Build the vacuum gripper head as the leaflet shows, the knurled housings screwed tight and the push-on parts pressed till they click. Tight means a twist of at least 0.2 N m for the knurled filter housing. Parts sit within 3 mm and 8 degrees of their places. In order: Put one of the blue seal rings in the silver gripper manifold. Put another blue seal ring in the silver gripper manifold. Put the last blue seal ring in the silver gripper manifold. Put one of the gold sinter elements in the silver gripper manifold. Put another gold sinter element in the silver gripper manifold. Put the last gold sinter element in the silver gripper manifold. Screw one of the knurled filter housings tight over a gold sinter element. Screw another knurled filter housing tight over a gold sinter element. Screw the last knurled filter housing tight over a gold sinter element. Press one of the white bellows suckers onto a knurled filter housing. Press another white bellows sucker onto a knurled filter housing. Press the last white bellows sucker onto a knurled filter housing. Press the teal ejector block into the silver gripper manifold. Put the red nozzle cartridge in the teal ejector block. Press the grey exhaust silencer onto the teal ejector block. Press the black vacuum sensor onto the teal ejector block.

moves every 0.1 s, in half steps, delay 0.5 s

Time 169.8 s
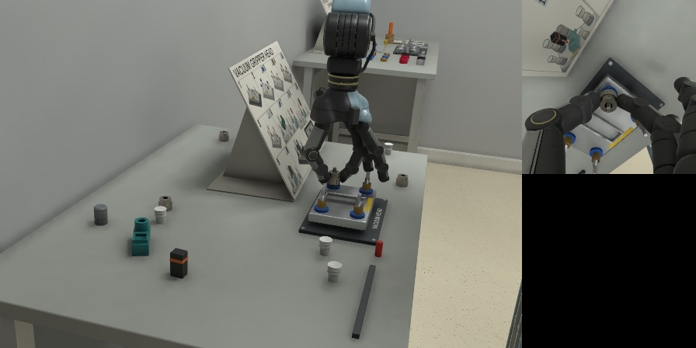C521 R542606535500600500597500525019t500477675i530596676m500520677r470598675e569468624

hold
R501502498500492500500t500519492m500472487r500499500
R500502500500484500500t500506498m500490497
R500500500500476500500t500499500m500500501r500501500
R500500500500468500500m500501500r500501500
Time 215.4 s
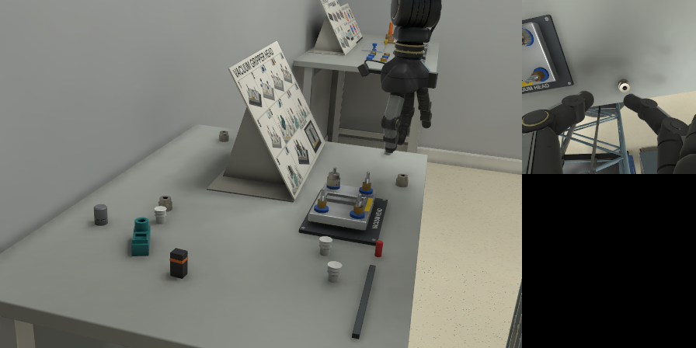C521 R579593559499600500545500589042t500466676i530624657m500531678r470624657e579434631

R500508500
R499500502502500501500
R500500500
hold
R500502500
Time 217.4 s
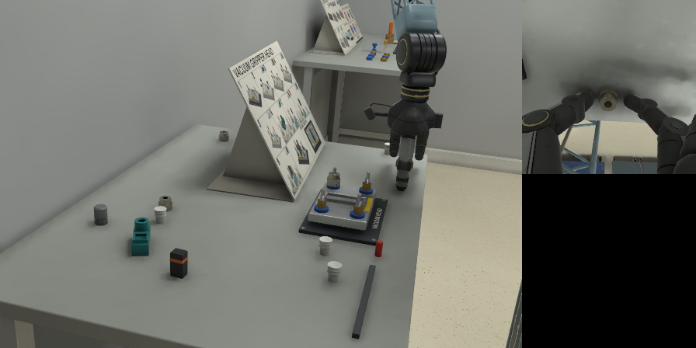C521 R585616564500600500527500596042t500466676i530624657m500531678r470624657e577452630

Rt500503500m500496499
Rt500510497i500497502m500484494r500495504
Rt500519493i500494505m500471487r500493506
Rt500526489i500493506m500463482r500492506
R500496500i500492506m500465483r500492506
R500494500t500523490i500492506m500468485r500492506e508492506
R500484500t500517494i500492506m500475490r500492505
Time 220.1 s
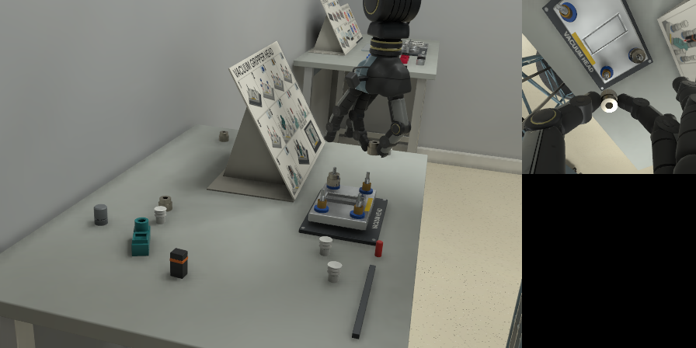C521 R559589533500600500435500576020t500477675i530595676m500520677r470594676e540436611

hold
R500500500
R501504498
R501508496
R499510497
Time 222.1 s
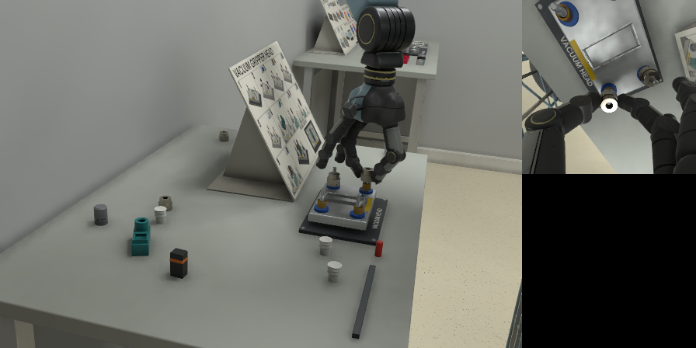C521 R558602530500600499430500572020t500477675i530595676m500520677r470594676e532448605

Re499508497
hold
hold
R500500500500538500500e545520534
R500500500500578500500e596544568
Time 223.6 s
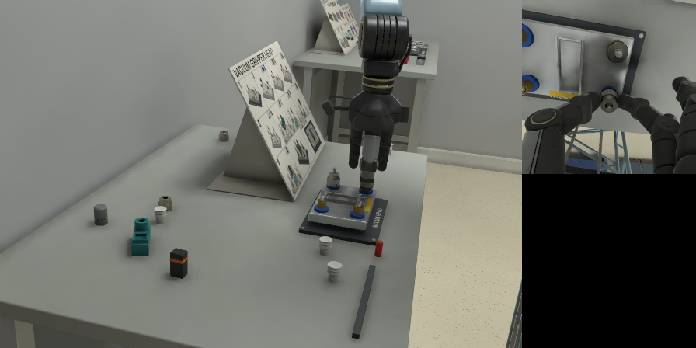C521 R558605530501600500528500596020t500477675i530595676m500520677r470594676e568469624

R501500498500574500500e499498502
R501500498499574502500e510506499
R501502498500576500500e500500500
R501500498500576500500e498500499
R501502498500558500500e500500500
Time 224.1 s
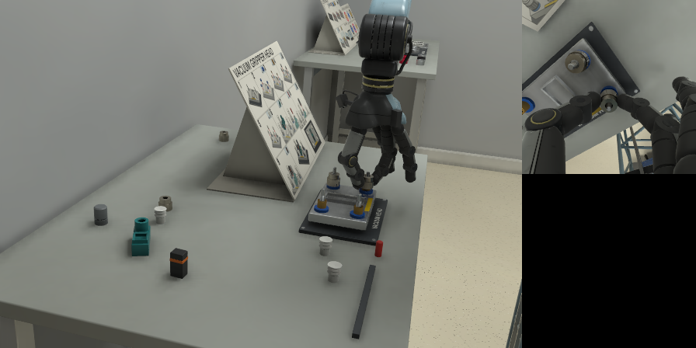C521 R558605530500600500587500550020t500477675i530595676m500520677r470594676e592482627

R501500498499528502500
hold
R501502498500500500500
hold
hold
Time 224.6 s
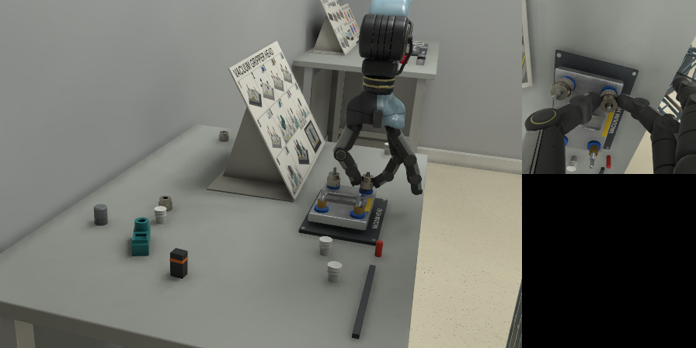C521 R558605530500600500599500484020t500477675i530595676m500520677r470594676e592482627

R500502500500490500500t500512496m500481493
R500504500500482500500t500501500m500499500
R501502498500476500500t500499500m500501500
R501502498500466500500
R501500498500440500500t500500499
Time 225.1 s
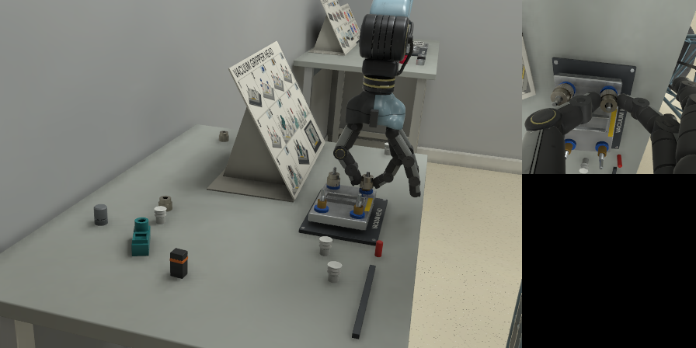C521 R558605530500600500597500477020t500477675i530595676m500520677r470594676e593482627

R500500500502414501500t500500499m500501500
R500500500500402500500
R500500500500402500500
R499498502500404500500
R499498502498406499500
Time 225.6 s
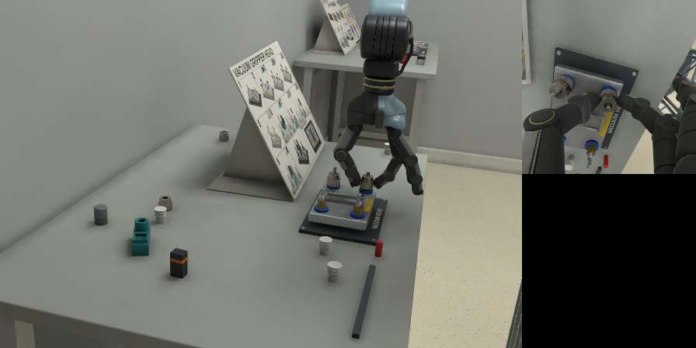C521 R558605530500600500600500498024t500474675i530595676m500522677r470594676e586479627

R500498500499406497500e378440427
R500500500501406498500
R500500500500404500500
R497498501500402500500
R498498499501402498500
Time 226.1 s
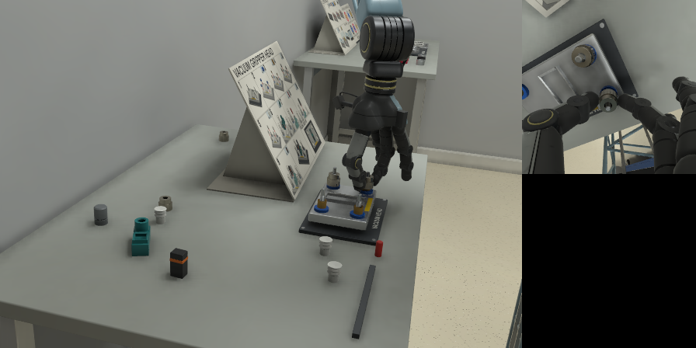C521 R558605530499600500566501575026t500474675i530595676m500523678r470594676e552461618

R498500499501402498500
R500500500501400498500
R500500500501398498500
R500500500500398500500
R498500499500396500500
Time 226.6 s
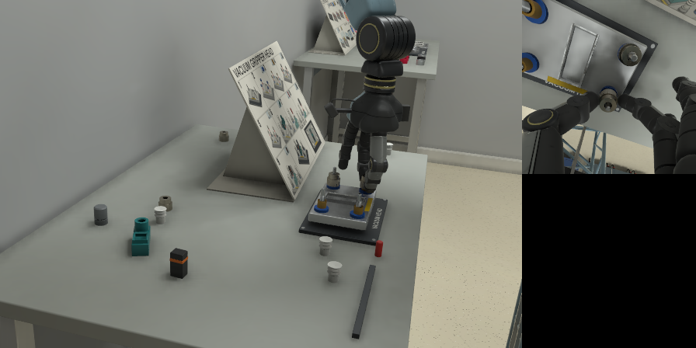C521 R558605530499600499484500599026t500474675i530595676m500523678r470594676e523448596

R500498500503396499500
R500498500503396499500
R499500497500402500500
R500500500500424500500t500500501
R501500503502450501500
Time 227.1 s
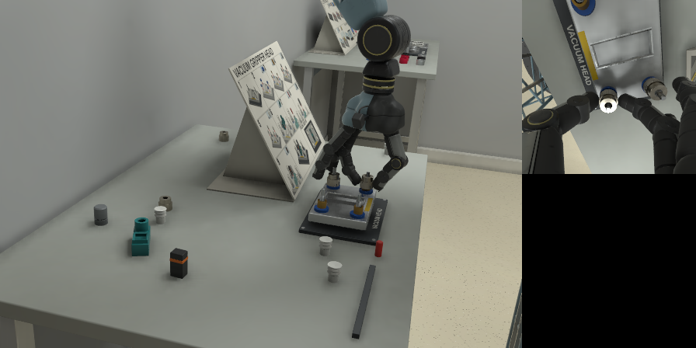C521 R558605530500600499412500547026t500474675i530595676m500523678r470594676e501442565

R500500500503476499500
Rt500501500
R500500500500500500500i500502499r500502499
hold
Rt500501499
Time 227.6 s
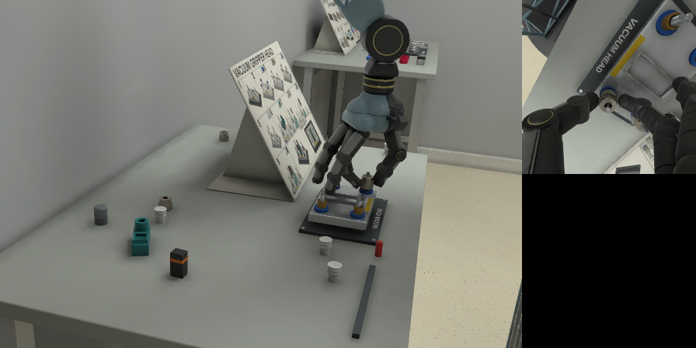C521 R558605530500600499406500467026t500474675i530595676m500523678r470594676e491442531

Rt500501500i500529481r500529481
R500500500500504500500m500496501
R500500500500510500500t500499501
R500500500500522500500m500496500r500508494
R500500500500536500500t500506498i500501499m500492496r500501499
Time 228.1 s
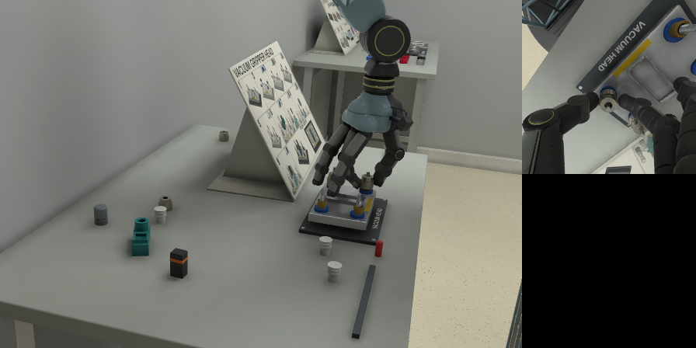C521 R558605530500600499408500460026t500474676i530596676m500523678r470596675e490443526

R502500501500564500500t500516494i500497503m500477489r500495505
R501500503500590500500t500525490i500493506m500465482r500493506
R501500503500604500500t500525489i500492507m500463480r500492506
R502498504498606499500t500525490i500490508m500463481r500492506
R502498504498604499500i500492506r500492506
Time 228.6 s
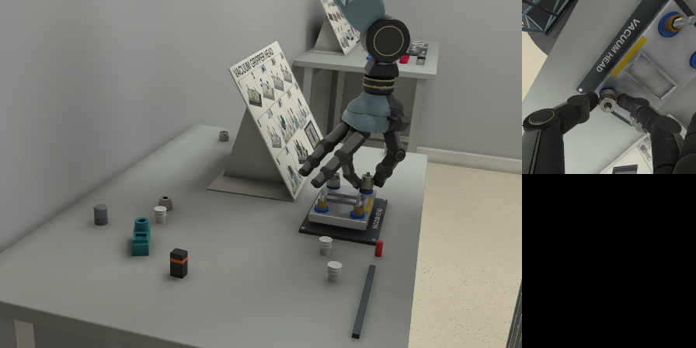C521 R558605530500600500404500471025t500473676i530624657m500521679r470625657e490442529

R502498504500602500500r500492505
R503498502500602500500i500496503r500492505
R503498502499602502500r500492505
R504498501499600502500r500492505
R504500501497598501500r500492504
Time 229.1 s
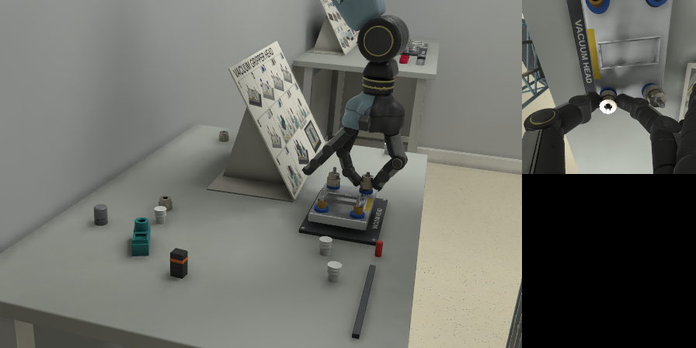C521 R558606530500600500414500551020t500476675i530614666m500519677r470614665e498441558

R504500501498598499500
R506498499500598500500r500496502
R506500499500596500500r500496502
R506500499499596502500e634558591
R504498498499596502500
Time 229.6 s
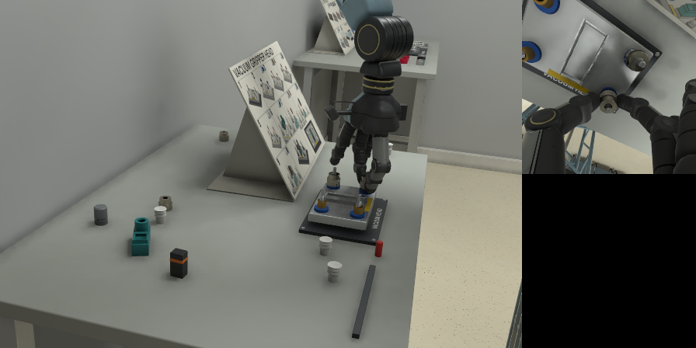C521 R558606530500600500487500599020t500476675i530609670m500519677r470602673e517446590

R505500496499598502500
R503500495499598502500
R503498495500598500500e649582538
R503500495500598500500
R501500496499590502500
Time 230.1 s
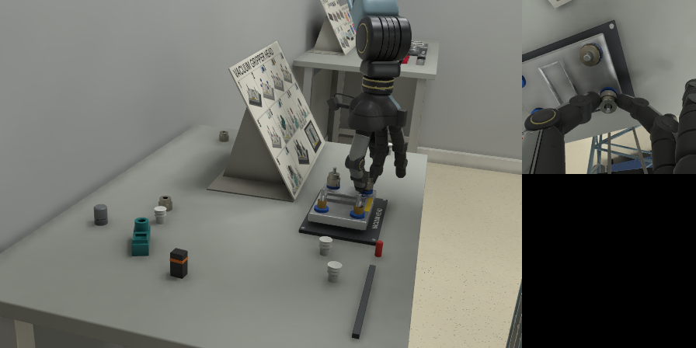C521 R558606530500600500568500573020t500476675i530609670m500519677r470595676e546458614

R501498496499556502500
hold
R499500494502504501500
hold
R501498496
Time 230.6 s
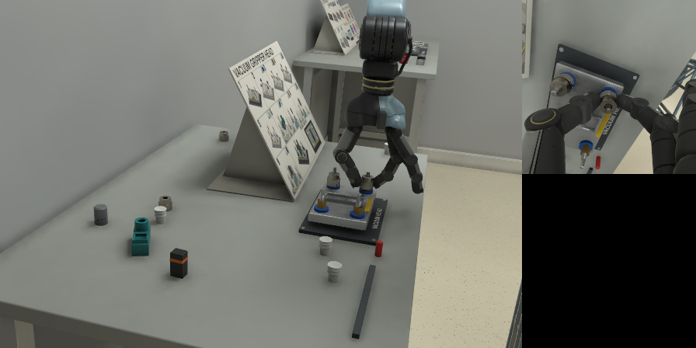C521 R558606530501600500600499494020t500476675i530609670m500519677r470595677e582477626

R501500496500496500500t500518493m500473488
R501500496500490500500t500505498m500492497
R499500497499482502500t500499500m500500501
R499500497499476502500m500501500
R499500497500464500500
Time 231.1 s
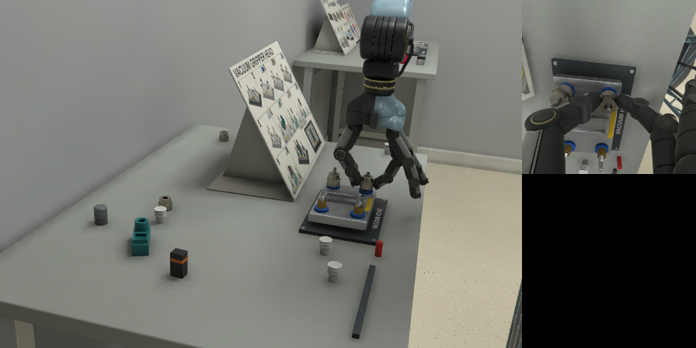C521 R558606530500600500597500477020t500476675i530609670m500519677r470595677e593483627

R499500497500438500500t500500499m500500499
R500500500500414500500t500499500m500501500e380432483
R499498502500404500500m500501500
R499498502499404497500t500499500
R500498500499404497500
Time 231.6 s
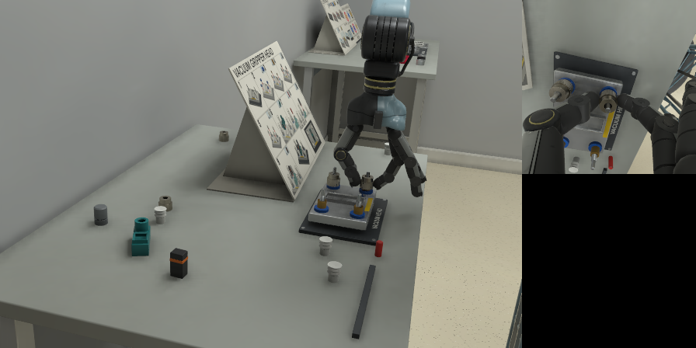C521 R558606530499600500600501490024t500474676i530609670m500521678r470595677e589480627

R500500500500404500500t500500499
R500500500500404500500t500501500
R500498500500406500500i500503498m500501500r500505497e385446420
R497498501501406498500i500505496r500510495
R497498501501404498500
